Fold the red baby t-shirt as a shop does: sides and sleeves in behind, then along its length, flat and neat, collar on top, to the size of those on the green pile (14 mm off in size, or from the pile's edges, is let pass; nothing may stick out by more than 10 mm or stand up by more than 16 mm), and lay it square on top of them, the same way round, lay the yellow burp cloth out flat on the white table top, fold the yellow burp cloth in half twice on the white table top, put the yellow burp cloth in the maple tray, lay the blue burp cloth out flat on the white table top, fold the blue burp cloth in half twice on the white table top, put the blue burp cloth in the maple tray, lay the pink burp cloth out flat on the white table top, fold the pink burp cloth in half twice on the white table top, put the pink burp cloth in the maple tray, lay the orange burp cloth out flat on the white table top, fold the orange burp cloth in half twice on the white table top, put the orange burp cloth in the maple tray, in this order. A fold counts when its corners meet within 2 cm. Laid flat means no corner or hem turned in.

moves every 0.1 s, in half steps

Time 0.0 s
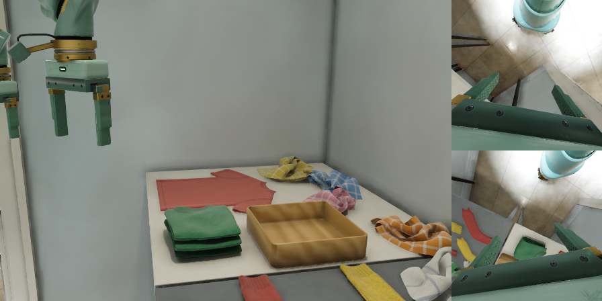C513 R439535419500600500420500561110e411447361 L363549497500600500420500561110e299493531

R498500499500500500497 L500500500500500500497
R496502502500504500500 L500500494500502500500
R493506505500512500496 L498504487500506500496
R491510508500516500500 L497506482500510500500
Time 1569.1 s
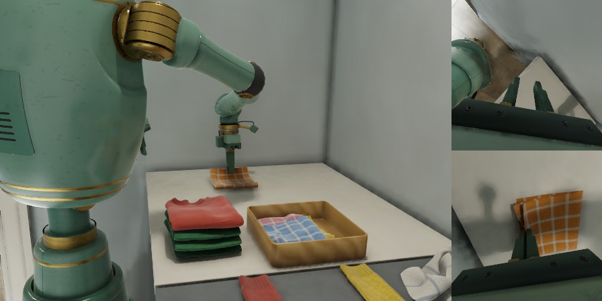C513 R505598583505600491526491404003e514517522 L428584581514595527569471566030e363566539

R505514497500498500500
R504510498
R501506498500500500500
R501504498
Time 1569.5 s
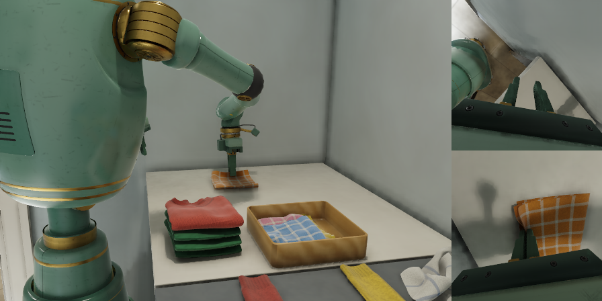C513 R506601583504600491527490404003e514518522 L428584581514595527569471566030e363566539

hold
hold
hold
R497498500500500500515
R497496500500500500510
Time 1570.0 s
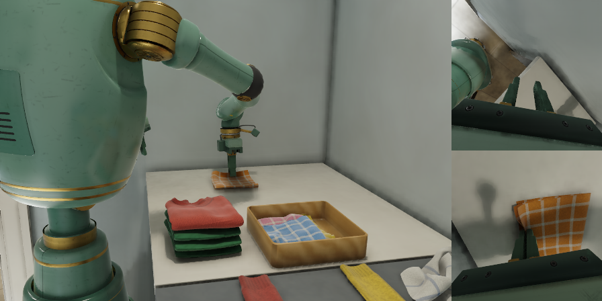C513 R506601583504600491526490404003e513518522 L428584581514595527569471566030e363566539

R497496503
R499496504
R498496506
R499496507500500500512
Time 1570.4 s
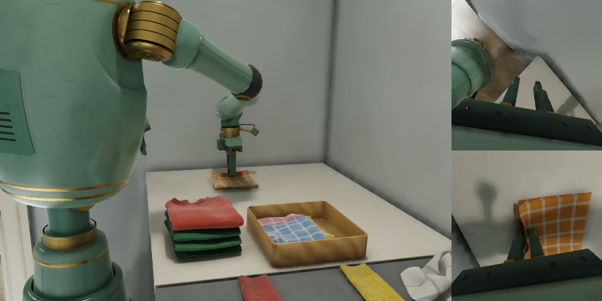C513 R506600584504600491527490404013e513518522 L428584581514595527569471566030e363566539

R498498506
R498498506
hold
hold
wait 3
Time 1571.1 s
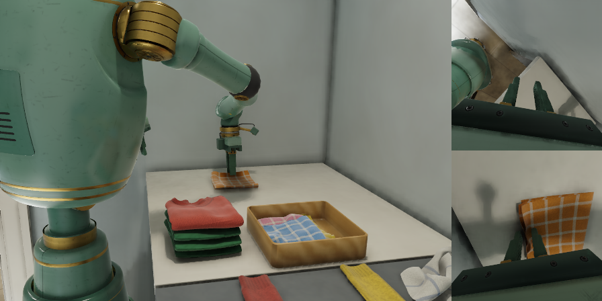C513 R506600585504600491527490404020e512518523 L428584581514595527569471566030e363566539

R497500503502500501500
R498500506
R499500507504500501500
R498500509507500501500
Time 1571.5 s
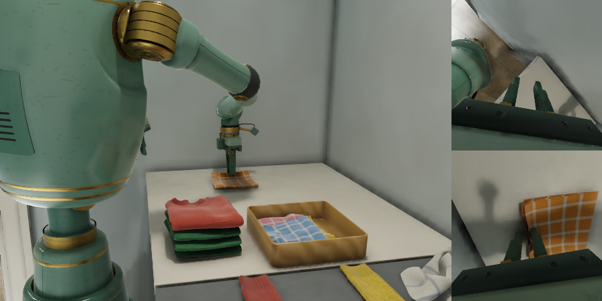C513 R505600586504600494526493404020e511518523 L428584581514595527569471566030e363566539

R498500509507500501500
R498500512504500501500
R498500512
R495498512
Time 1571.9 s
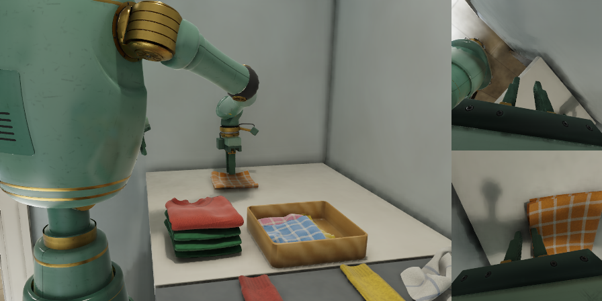C513 R505600589503600496526496404020e511518524 L428584581514595527569471566030e363566539

R495496509
R498492506
R500486503
R500478500502500501504
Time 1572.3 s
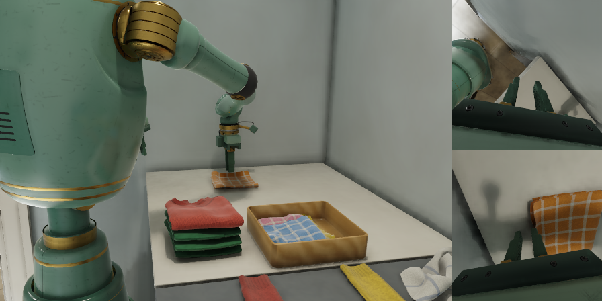C513 R505598590503600496527496404020e510518525 L428584581514595527569471566030e363566539

R500476500503502500500
R501480498503502500500
R501482496504502501500e518484494
R504484495504502501506
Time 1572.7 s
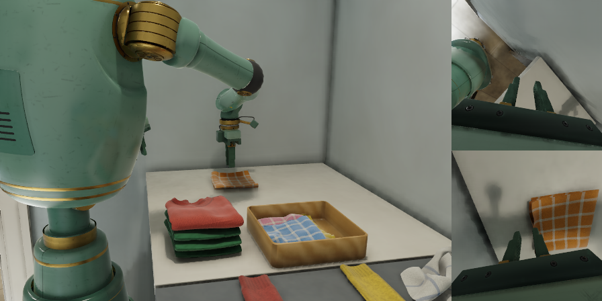C513 R505594590503600499525499403031e513515523 L428584581514595527569471566030e363566539

R504486495
R502488494502502501500
R501490496
hold
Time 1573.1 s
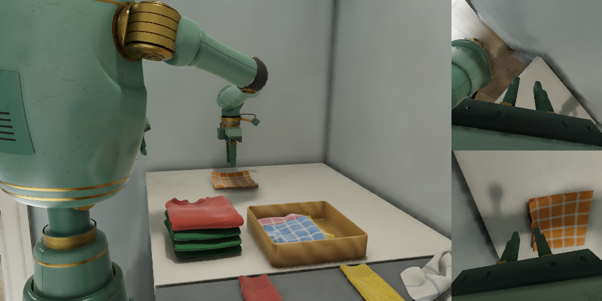C513 R505592589502600501524500403030e516513521 L428584581514595527569471566030e363566539

hold
R500500500
R501500498500500500496
R505500497
R511500493502500501496
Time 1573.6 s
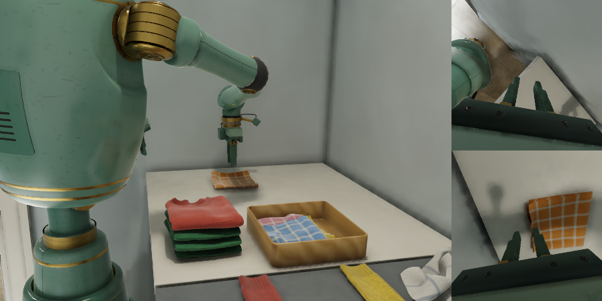C513 R506592589502600501524500403022e516513521 L428584581514595527569471566030e363566539

R518502491503502500500
R520502488501502498496
R519502490501502498500
R519504493503502500496
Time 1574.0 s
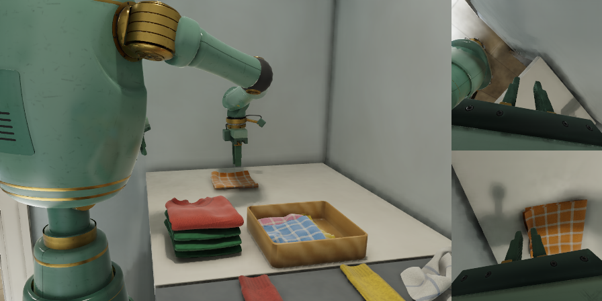C513 R511592587503600502523502403014e519513518 L428584581514595527569471566030e363566539

R519506493503502500500
R521506494501502498496
R517510496
R514514496500500500497
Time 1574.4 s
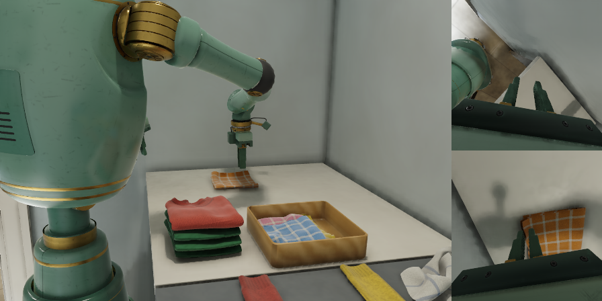C513 R515595586503600503522502402004e520514516 L428584581514595527569471566030e363566539

R513512498
R510510498
R504506498
hold
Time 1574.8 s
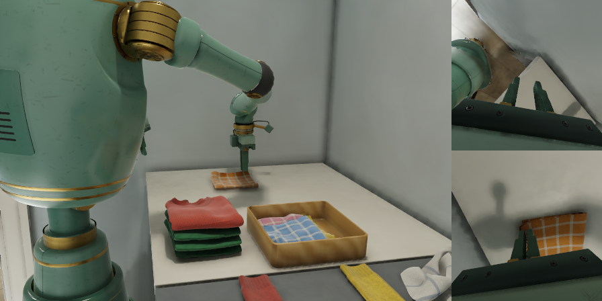C513 R517597585503600503522502402004e520516516 L428584581514595527569471566030e363566539

hold
R500500500
R502502501
R500504503
R500504503
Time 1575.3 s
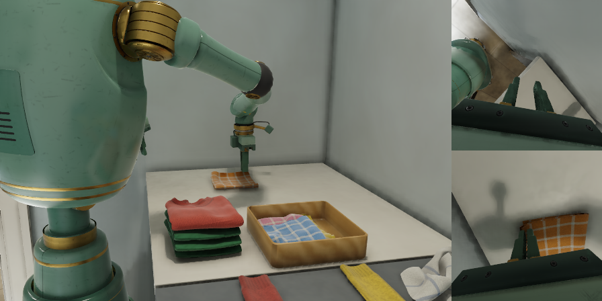C513 R517598586503600503522502402004e519516517 L428584581514595527569471566030e363566539

R503506503
R503506503501500498500
R500506503
R500506503
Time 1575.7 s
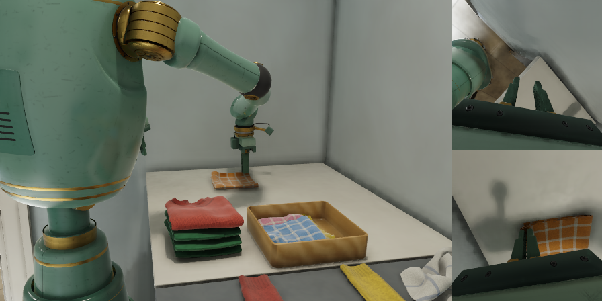C513 R517599586503600503522502402004e518517517 L428584581514595527569471566030e363566539

R502506501
R500506500
R500506500
R502506501
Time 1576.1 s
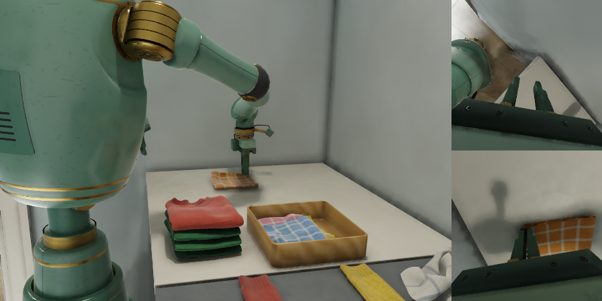C513 R518601587503600503522502402004e517518518 L428584581514595527569471566030e363566539

R502506501
R500506500500500500497
R500506500
R500504500500500500506
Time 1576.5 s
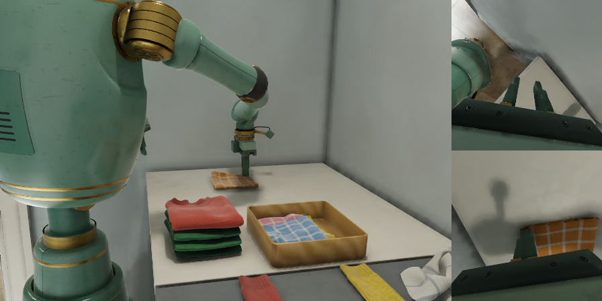C513 R518602587503600503522502402000e516519518 L428584581514595527569471566030e363566539

hold
hold
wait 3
R500494500
R501486498
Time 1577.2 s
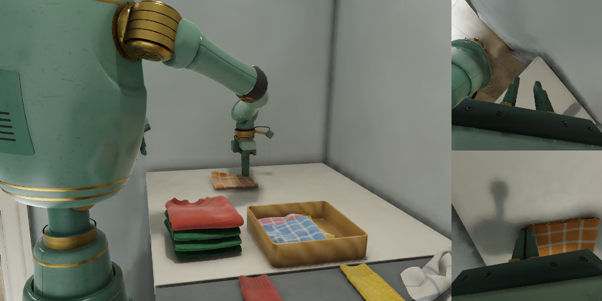C513 R518602587503600503522502402002e516518519 L428584581514595527569471566030e363566539

R501480498
R498478499500500500508
R497478497
R494480495500500500508
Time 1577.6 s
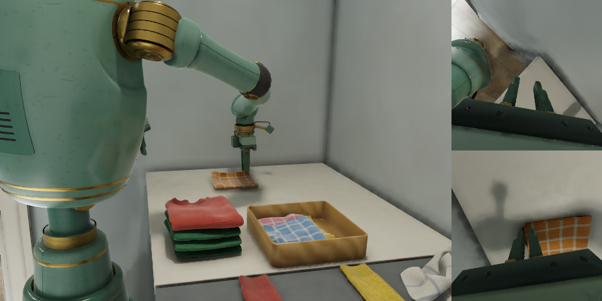C513 R518597587503600503522502402010e518516517 L428584581514595527569471566030e363566539

R489480491
R483480486500500500508
R481482482
R480486483497500500506
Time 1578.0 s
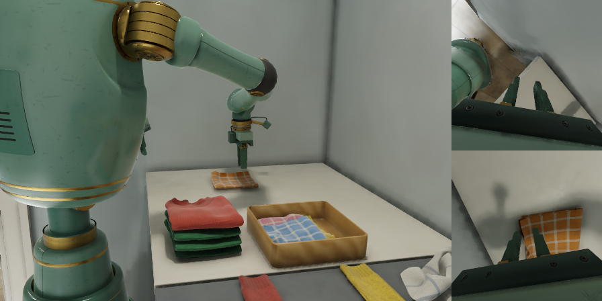C513 R514593584504600504522503402027e522514514 L428584581514595527569471566030e363566539

R482490485
R484492484497500503504
R486494486497500503500
R488496490
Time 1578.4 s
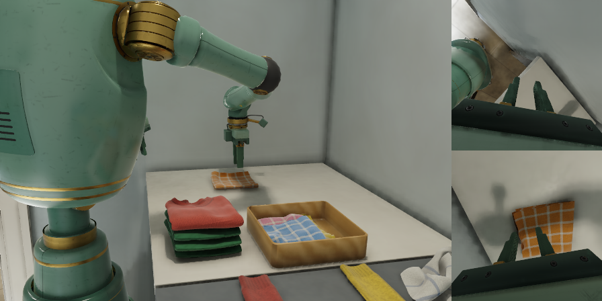C513 R511591581502600502522501402037e523513513 L428584581514595527569471566030e363566539

R492498494497500500500
hold
hold
R502502504502500501496
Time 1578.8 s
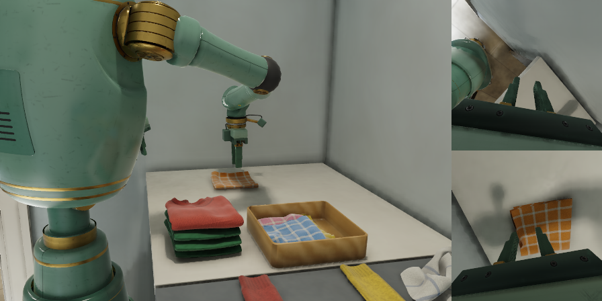C513 R510591580502600501522500402037e523513513 L428584581514595527569471566030e363566539

R505504507503500500500
R506506508501500498496e496498507
R507508511501500498496e494498508
R507510511503500500496
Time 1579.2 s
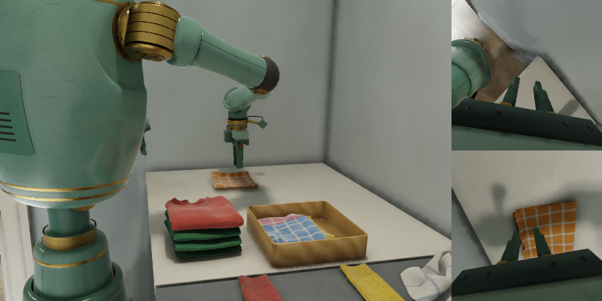C513 R511593582503600502522501402029e522513514 L428584581514595527569471566030e363566539

R505512507503500500496
R503512505501500498496
R504512508501500498496
R502512507500500500496
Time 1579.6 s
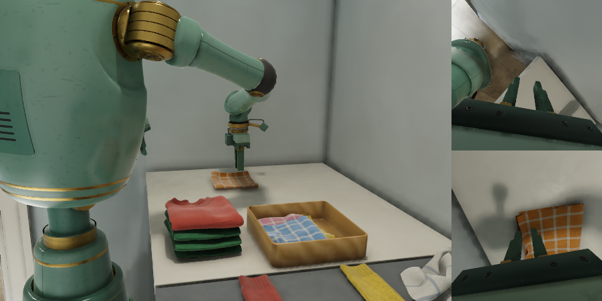C513 R512596584503600503522502402021e521515515 L428584581514595527569471566030e363566539

R502510504500500500496
R499506502500500500496
R500500500500500500496
R500498500500500500496
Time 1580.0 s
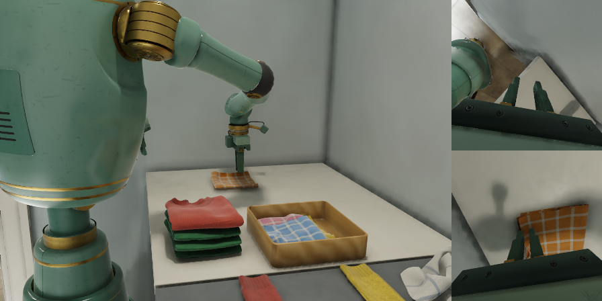C513 R513597584503600503522502402013e520516516 L428584581514595527569471566030e363566539

R500498500500500500497
R498500499500500500497
hold
R501502498
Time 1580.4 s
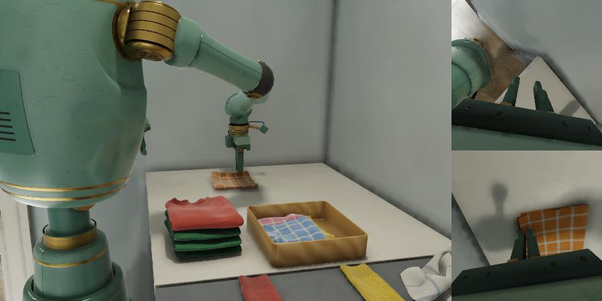C513 R513597584503600503522502402005e520516516 L428584581514595527569471566030e363566539

R502504501
R502506501503500500500
R500506500
R500506500
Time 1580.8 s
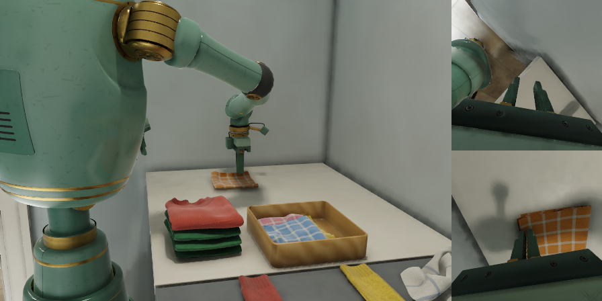C513 R513599585503600504522503402005e519516516 L428584581514595527569471566030e363566539

R499506502
R499506502
R499506502
R500506500
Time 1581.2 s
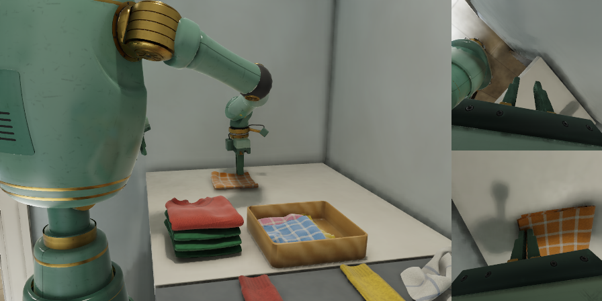C513 R513600585503600504522503402005e518517517 L428584581514595527569471566030e363566539

R500506500
R500506500
R500506500
R500506500500500500497
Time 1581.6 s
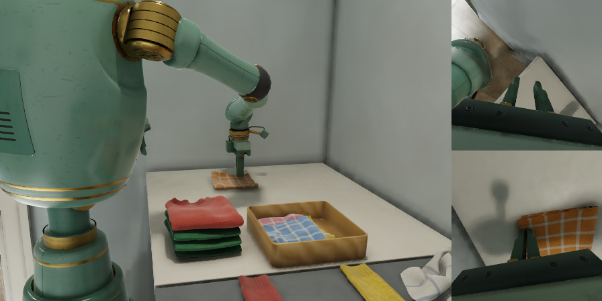C513 R513602585503600504522503402005e518518517 L428584581514595527569471566030e363566539

R499504502
R500504500500500500506
hold
hold
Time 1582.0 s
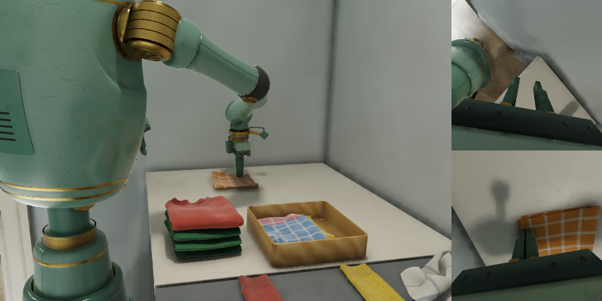C513 R513602585503600504522503402002e517519517 L428584581514595527569471566030e363565539

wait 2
R500496497
R500488497498500499500
R501482498
R500478500498500499508
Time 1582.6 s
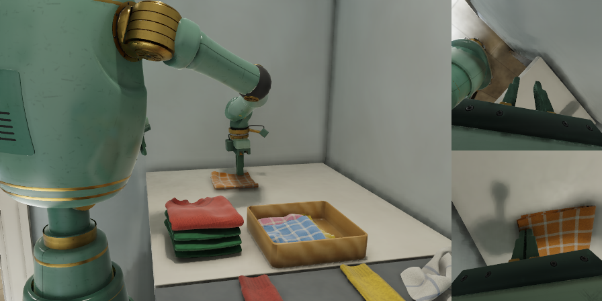C513 R513600585503600503522502402002e518517517 L428584581514595527569471566030e363566539

R498478496
R498478493500500500510
R498478487
R493480481500500500508
